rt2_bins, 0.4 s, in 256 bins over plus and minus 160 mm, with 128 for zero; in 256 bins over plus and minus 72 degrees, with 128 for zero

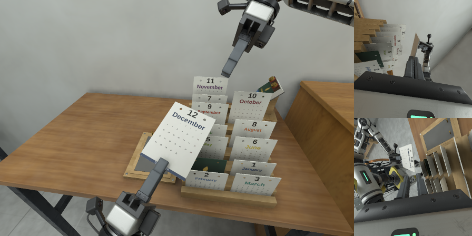R 420 -267 339, -23 59 -78, 68 -48 -56, 18. L 331 -77 192, 55 -74 39, -38 20 90, 1. Base. Head -21 37. Camera 121 -31 474, 75 -28 -60, -35 -94 0

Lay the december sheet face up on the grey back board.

0 178 113 114 92 112 144 213 171 139 86 145 158 153 255 128 128 128 128 128
